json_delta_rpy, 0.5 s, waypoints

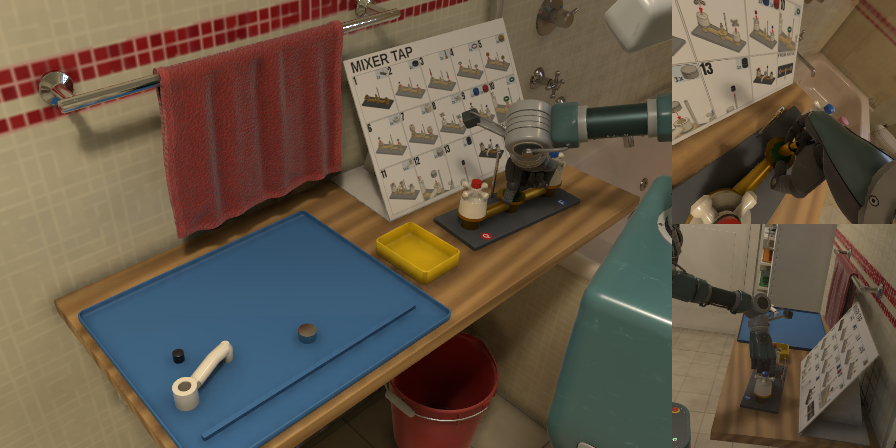R 384 -550 39, 9 0 -100, 5 -100 0, 16, tips 16 24 107, 17 67 107, 6 44 64, -10 42 57, -22 41 52. Base. Camera 49 486 698, 48 -67 -57, -81 -58 1

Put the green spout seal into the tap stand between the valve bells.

{"arm": {"position": {"x": -0.4, "y": -0.2, "z": -1.8}, "rotation": {"roll": 0.0, "pitch": 0.1, "yaw": 0.0}, "grip": 0.23, "thumb": {"thumb_x": -0.8, "thumb_y": -4.8, "thumb_z": -0.2}, "index": {"index_x": -1.0, "index_y": 3.9, "index_z": -0.4}, "middle": {"middle_x": 0.0, "middle_y": 0.0, "middle_z": 0.1}, "ring": {"ring_x": -0.2, "ring_y": 0.3, "ring_z": -0.1}, "little": {"little_x": 0.3, "little_y": 0.0, "little_z": 0.0}}}
